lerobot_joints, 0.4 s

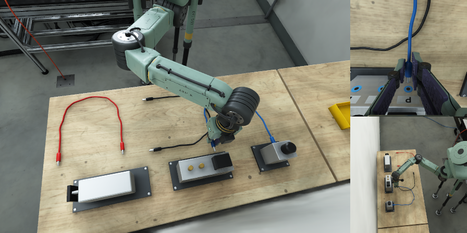R joints 39 103 -82 84 103 -99 47, 787 44 71, 0 0 -100, 0 100 0, 12. Torso joints 569. Camera 947 -171 675, -40 15 -90, 20 98 7
{"j1.pos": 38.8, "j2.pos": 103.3, "j3.pos": -82.4, "j4.pos": 83.8, "j5.pos": 102.7, "j6.pos": -98.9, "j7.pos": 46.7, "grip.pos": 10, "t1.pos": 568.8}

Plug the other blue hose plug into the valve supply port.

{"j1.pos": 35.9, "j2.pos": 103.2, "j3.pos": -83.5, "j4.pos": 78.0, "j5.pos": 101.4, "j6.pos": -98.7, "j7.pos": 43.5, "grip.pos": 0, "t1.pos": 569.0}
